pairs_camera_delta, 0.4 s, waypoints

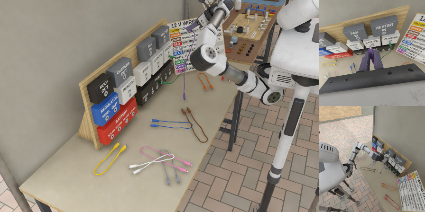R 158 -407 1505, -69 31 65, 42 -57 71, 12. Base. Camera 1051, -4 -79 -61

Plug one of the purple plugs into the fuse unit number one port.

position x=-2 y=-9 z=-7 rotation rx=+0.7 ry=-0.2 rz=+1.2 grip=-12 | base forward=+0 left=+0 turn_left=+0.0
